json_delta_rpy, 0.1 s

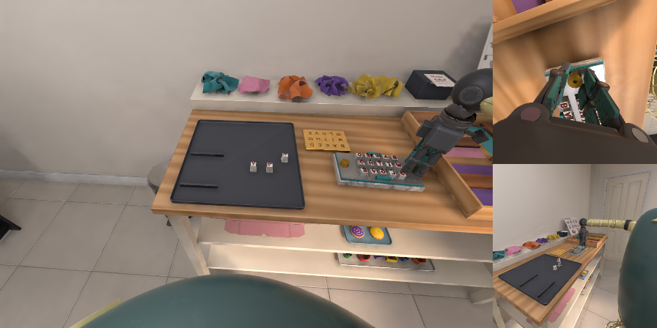R 704 -267 894, 0 1 -100, -97 25 0, 27. Camera 124 29 1353, 63 26 -73, 37 -93 0

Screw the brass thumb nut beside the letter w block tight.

{"arm": {"position": {"x": -0.9, "y": 0.6, "z": -0.3}, "rotation": {"roll": 0.0, "pitch": 0.0, "yaw": -0.4}, "grip": 0.33}}
